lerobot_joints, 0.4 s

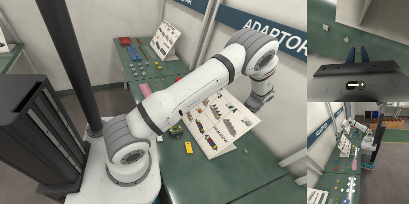R joints -19 53 82 0 46 161, 656 207 881, 0 0 -100, -62 79 0, 18. Torso joints 555. Base. Camera 91 -209 1480, 12 70 -70, 99 -10 7
{"j1.pos": -19.1, "j2.pos": 52.7, "j3.pos": 81.9, "j4.pos": 0.2, "j5.pos": 45.5, "j6.pos": 160.9, "grip.pos": 16, "t1.pos": 555.4, "forward.pos": 0.0, "left.pos": 0.0, "turn_left.pos": 0.0}

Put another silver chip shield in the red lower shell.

{"j1.pos": -20.1, "j2.pos": 42.6, "j3.pos": 80.9, "j4.pos": 0.4, "j5.pos": 57.1, "j6.pos": 150.0, "grip.pos": 0, "t1.pos": 555.4, "forward.pos": 0.0, "left.pos": 0.0, "turn_left.pos": 0.0}
